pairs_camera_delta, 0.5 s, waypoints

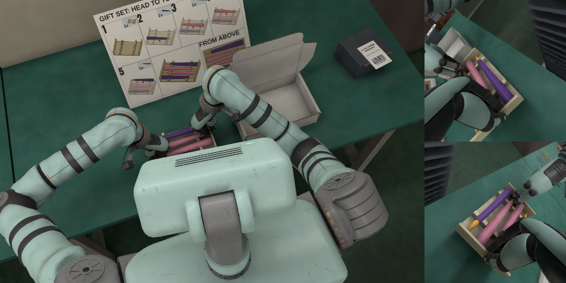R -7 -30 1115, 31 32 89, -89 42 15, 0, tips 13 33 104, 17 45 106, 4 45 106. L -156 46 1090, -21 50 84, -92 19 -34, 0, tips 13 -33 104, 16 -45 105, 4 -46 105. Base. Camera 1065, -5 -43 -90

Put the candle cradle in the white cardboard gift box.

R: position x=+0 y=-14 z=-26 rotation rx=-0.1 ry=+0.2 rz=+0.0 thumb thumb_x=+2 thumb_y=+15 thumb_z=-6 index index_x=+0 index_y=-10 index_z=-5 middle middle_x=+0 middle_y=-7 middle_z=-3 | L: position x=-3 y=-14 z=-27 rotation rx=-0.3 ry=-0.1 rz=+0.0 thumb thumb_x=+2 thumb_y=-14 thumb_z=-6 index index_x=+0 index_y=+11 index_z=-5 middle middle_x=+0 middle_y=+5 middle_z=-3 | base forward=+0 left=+0 turn_left=+0.0
